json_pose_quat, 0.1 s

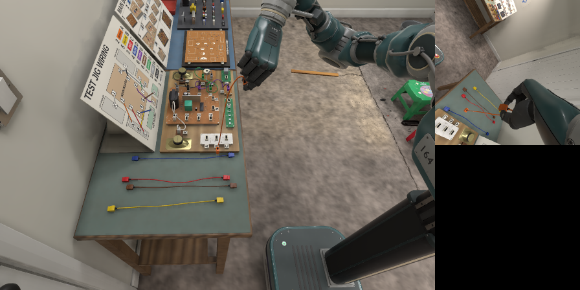R 390 -269 1127, 45 0 -89, 1 100 0, 3, tips 15 34 124, 16 60 125, 7 45 63, -10 43 56, -22 42 51. Base. Camera 478 207 1550, -3 -57 -82, -100 3 1
{"arm": {"position": [0.390, -0.269, 1.127], "rotation": [0.231, 0.003, 0.973, -0.001], "gripper": 0.003, "thumb": [0.015, 0.034, 0.124], "index": [0.016, 0.060, 0.125], "middle": [0.007, 0.045, 0.063], "ring": [-0.010, 0.043, 0.056], "little": [-0.022, 0.042, 0.051]}, "base": [0.000, 0.000, 0.000]}

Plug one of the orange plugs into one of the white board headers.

{"arm": {"position": [0.366, -0.292, 1.118], "rotation": [0.251, 0.003, 0.968, -0.003], "gripper": 0.000, "thumb": [0.017, 0.047, 0.120], "index": [0.018, 0.047, 0.121], "middle": [0.007, 0.045, 0.064], "ring": [-0.010, 0.043, 0.055], "little": [-0.021, 0.041, 0.051]}}
